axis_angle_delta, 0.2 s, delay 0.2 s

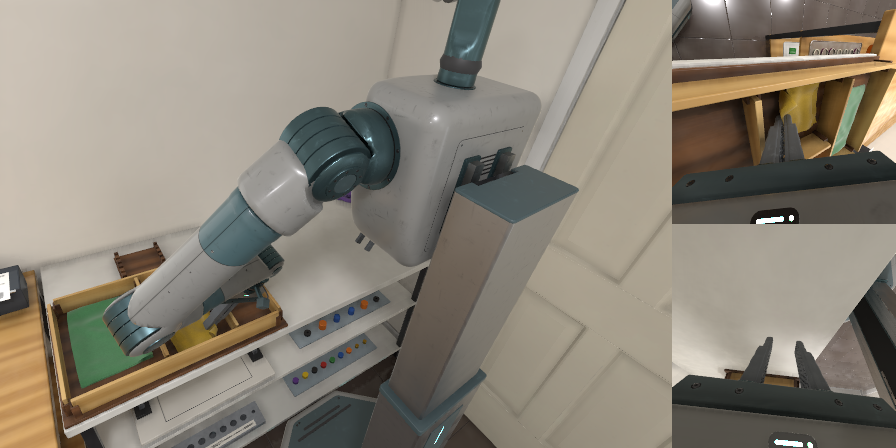R 395 -240 75, 0 58 -82, -100 2 1, 40. L 372 333 25, 22 54 -81, -15 84 51, 3. Base. Camera -319 550 855, 62 -56 -56, -60 -79 12

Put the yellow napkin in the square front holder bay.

right position: 0.0 0.0 0.0; rotation: 0.58 0.05 0.82 0.1
left position: 0.0 0.3 0.1; gripper: 1.4
